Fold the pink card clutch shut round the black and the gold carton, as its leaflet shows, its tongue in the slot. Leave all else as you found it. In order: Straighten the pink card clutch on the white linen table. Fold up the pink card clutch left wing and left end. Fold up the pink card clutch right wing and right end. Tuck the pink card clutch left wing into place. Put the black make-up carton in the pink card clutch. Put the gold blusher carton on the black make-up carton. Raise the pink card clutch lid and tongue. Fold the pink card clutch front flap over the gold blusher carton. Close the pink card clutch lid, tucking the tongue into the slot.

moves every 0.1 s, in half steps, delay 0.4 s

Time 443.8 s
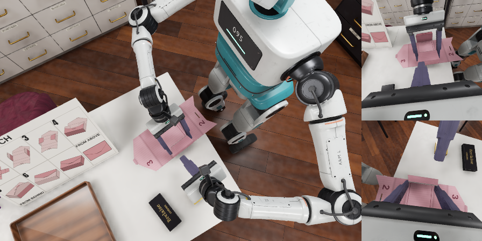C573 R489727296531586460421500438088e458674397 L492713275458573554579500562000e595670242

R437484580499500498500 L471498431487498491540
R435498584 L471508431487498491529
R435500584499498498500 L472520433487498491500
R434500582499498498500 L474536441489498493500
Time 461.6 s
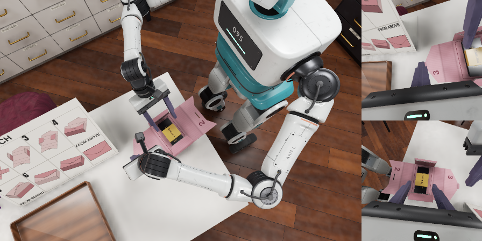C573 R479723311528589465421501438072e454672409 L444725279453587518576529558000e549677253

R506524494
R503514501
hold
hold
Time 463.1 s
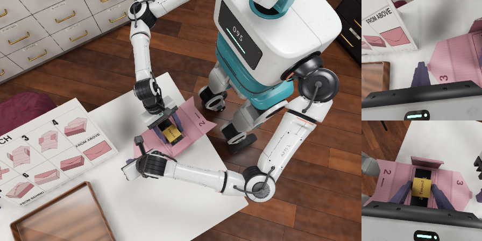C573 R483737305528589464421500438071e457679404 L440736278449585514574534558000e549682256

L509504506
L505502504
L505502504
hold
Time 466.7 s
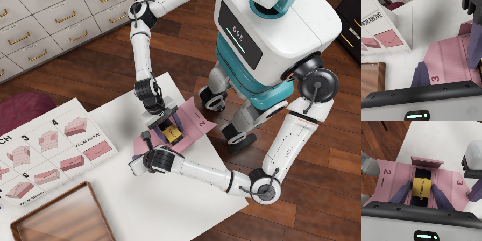C573 R483737305528589464421500438071e458679404 L446736282449585514574534558000e552682254

L481492486
L485506488
L493516493
L500518500
L502512503
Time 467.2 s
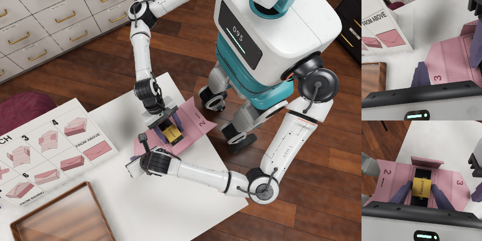C573 R483737305528589464421500438071e458679404 L443734280452586516575531559000e549681255

L505506504
L509504506
L510504508
L508502505
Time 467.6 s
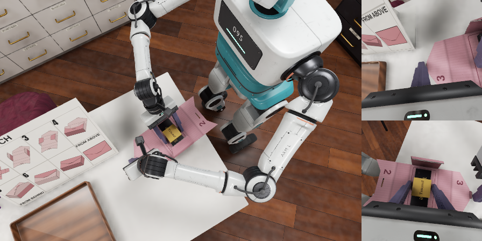C573 R483737305528589464421500438071e458679404 L442737279452586516575531559000e549682256

L505502504
hold
hold
hold
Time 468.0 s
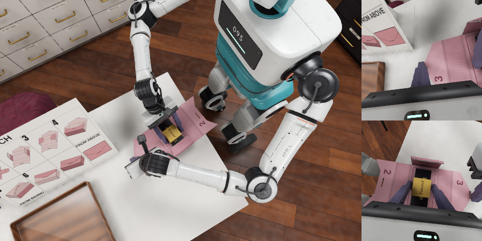C573 R483737305528589464421500438071e458679404 L444737280451586516575531559000e550682255

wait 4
L505500504
L505498504
L505498504501502497500
L505498504
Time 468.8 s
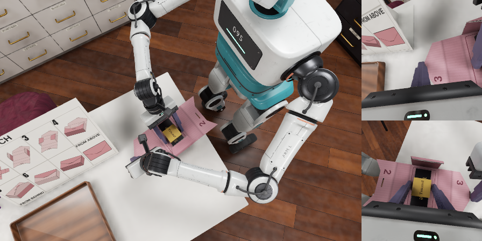C573 R483737305528589464421500438071e458679404 L444737280451586516574532559000e550682255

L505496504
L505496504
L505496504
L505494504
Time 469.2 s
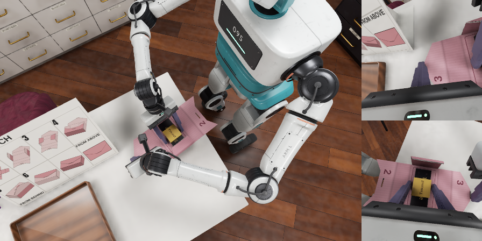C573 R483737305528589464421500438071e458679404 L444736280451586516575532558000e550682255

L506492506
L506492506
L506496506
hold
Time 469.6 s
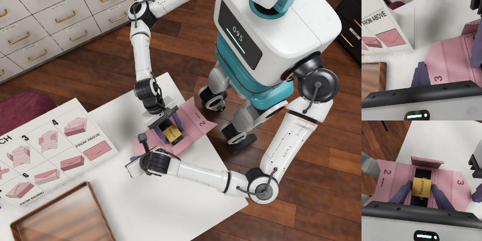C573 R484737305528589464421500438071e458679404 L444734280451586515575532558000e550681254

hold
hold
L506498506
L509492506
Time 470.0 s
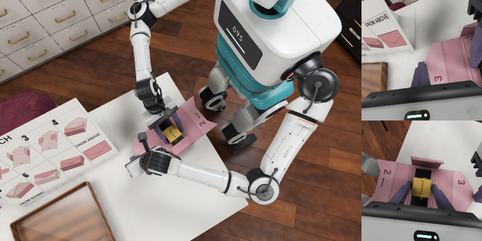C573 R484737305528589464421500438071e458679404 L444733280451586515575532558000e551680254

L511486510503502498500
L512482511504502500500
L517472515507502500500
L523462518510504501500
L530454526510504501500
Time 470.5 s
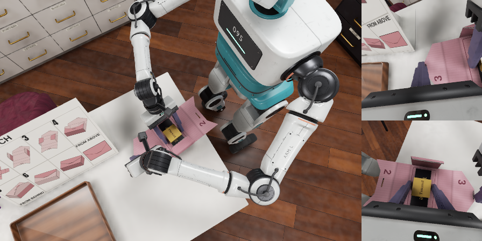C573 R484737305528589464421500438071e458679404 L445731281451586516575532558000e551680253

L537452529512504500500
L543454534513504499500
L548458538513504499500
L551466539511502498500
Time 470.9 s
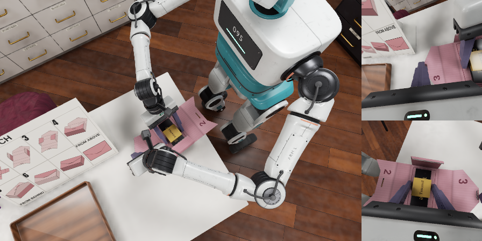C573 R484737305528589464421500438071e458679404 L449722284449583520575532559000e555678251

L550476537508502497500
L543492534
L533496526
L521488508
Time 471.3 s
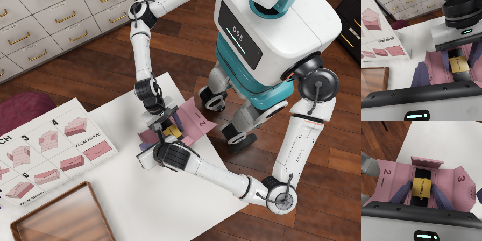C573 R484737305528589464421500438071e458679404 L458714291449582528576527559000e560677248

R498506501 L514478491
R498470501 L506482480501500497500
R502432506 L504498476501500494500
R524432523502502499500 L507518484502500492500
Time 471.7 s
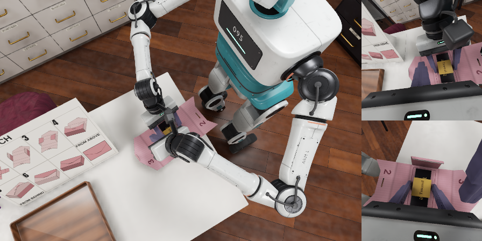C573 R484737305528589464421500438071e458679404 L467711297450582530576525559000e565676246

R551462543504500495460 L512536497501500490500
R567484554505500490460 L513554518501498487500
R572496561508500483460e496506531 L511566533502498485500
R574502562511500479500 L506572536502498485500
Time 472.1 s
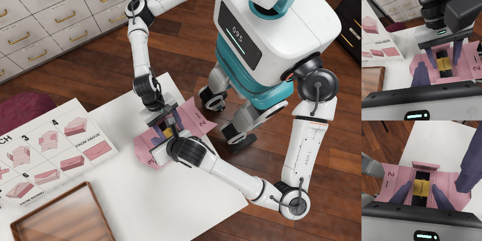C573 R486726307528589464421500439072e455675405 L469709293453583530577522560000e567674245

R573506560511500479500 L499574529500498486500
R566518555510500482500 L496570519501500490500
R558528546509500485500 L493560511
R543530534509500487460 L497546507
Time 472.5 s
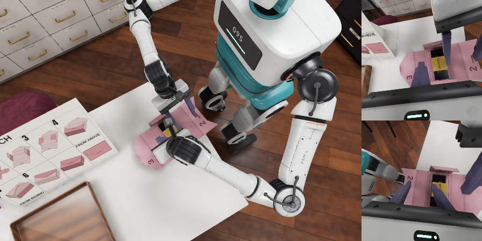C573 R501724320537587469421512440072e455676412 L471723299462587531578513561000e564679248

R528528522505500490461 L499530503
R515518512 L498516501
R505506504
hold
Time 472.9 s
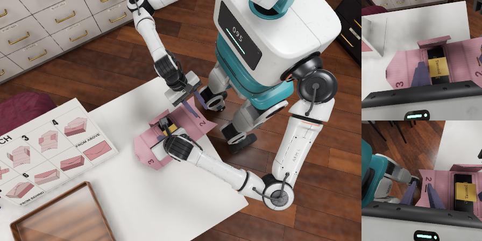C573 R513729329546585474423524441032e456680416 L470735302466589531579509561000e561683250

hold
hold
hold
hold
hold
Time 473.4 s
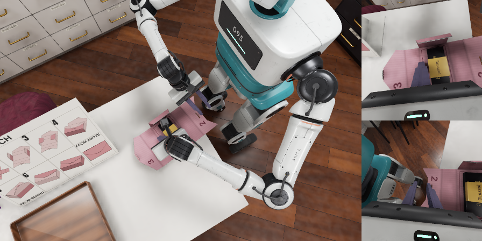C573 R516732331549583475424527441032e457683418 L470737302466588531579509561000e562684251

hold
hold
hold
R499516498494500509500
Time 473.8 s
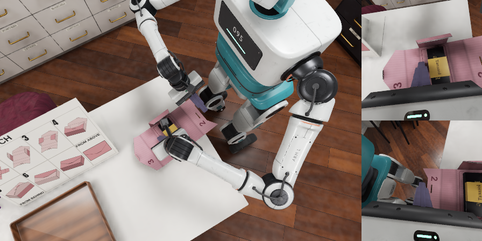C573 R516731331549583475424527441000e457683418 L470737302466588531579509561000e562684251

R499530498486498516500
R502532499490500514500
R502530499495500508500
R498518497
R492506495
R491498494
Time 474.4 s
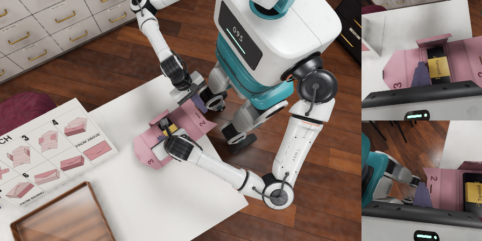C573 R516736331543585470423518439000e458684420 L470737302465588531579509561000e562684251

R491496494
R492496495
R492494495
R492494495
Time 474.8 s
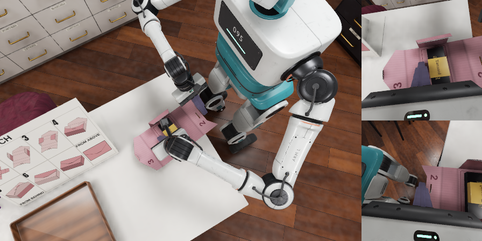C573 R515739330541586469422516439000e458685420 L470737302465588531579509561000e562684251

R492494495
R492492495500500500500
R491490494501500497500
R490490492502502496500
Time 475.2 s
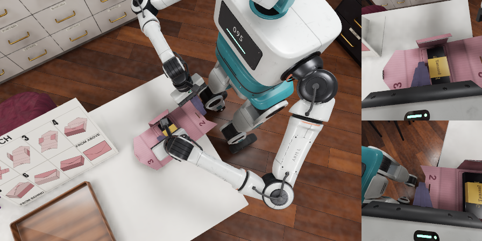C573 R515738330542586470422516439000e458685420 L470737302465588531579509561000e562684251

R489488490504502495500
R485482488506502494500
R483480487505502492500
R484486489502502496500
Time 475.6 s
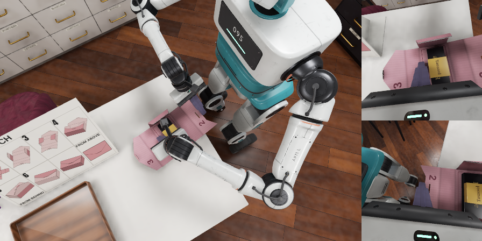C573 R514736330543585471423518439000e458684419 L469737302465588531579510561000e562684251

R487496491500502500500
R489500493
hold
R489500493
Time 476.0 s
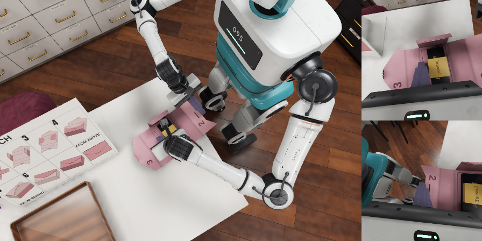C573 R514733329549584475424526440000e457683417 L469737301464588531578511561000e562684251

R482494490499502503500
R477486486500502500500
R472482482
R471478480
